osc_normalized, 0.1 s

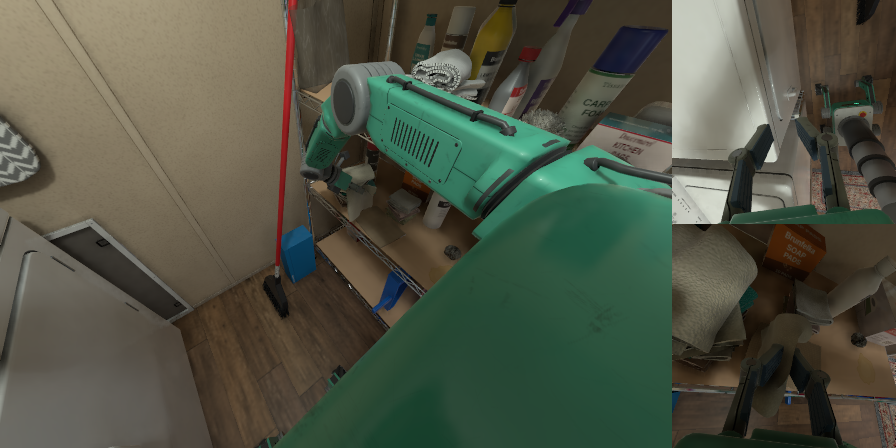R 549 -540 775, -29 -71 -64, -95 12 29, 4. L 450 252 1084, 1 21 -98, 0 -98 -21, 29. Base. Head -40 47. Camera 105 -52 1296, 52 -44 -73, -64 -77 0

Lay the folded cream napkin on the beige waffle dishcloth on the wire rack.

[0.004, -0.066, -0.019, 0.005, 0.023, 0.004, 1.00, 0.000, 0.000, 0.000, 0.000, 0.000, 0.000, 0.50, 0.000, 0.000, 0.000, 0.000, 0.000]
